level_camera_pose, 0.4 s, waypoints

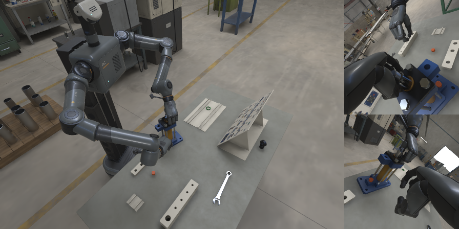R -88 865 610, 11 96 26, 41 -28 87, 11, tips 17 27 107, 26 66 109, 6 44 75, -13 40 66. L -59 855 794, 0 100 -4, -33 4 94, 0, tips 12 -44 105, 24 -51 109, 6 -44 71, -13 -41 63. Base. Camera 1839, -4 70 71, 100 6 0
R478716402511596526541472587011t500500500i500500500m500500500r500500500 L485714449500600496467504594000t500500500i500500500m500500500r500500500 B500500500

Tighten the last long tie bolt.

Ri501500500 L486714449500600496467503594000t506499500i500504497
